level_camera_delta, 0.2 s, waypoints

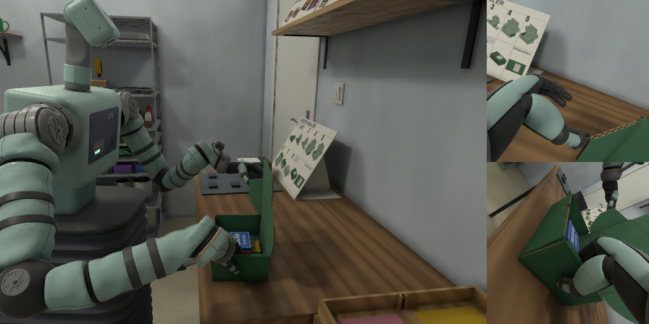R -9 441 675, 33 92 21, 11 -25 96, 4, tips 10 31 104, 14 46 103, 4 49 104. L 58 326 954, 63 47 -62, -70 0 -71, 55, tips 12 -5 105, 18 -73 105, 3 -73 105. Camera 1276, 0 27 96, 100 -2 0

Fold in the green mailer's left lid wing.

R500501501500500500496t510526487i502485493m500489494 L501501495500511500501t501501500i500500500m500499500
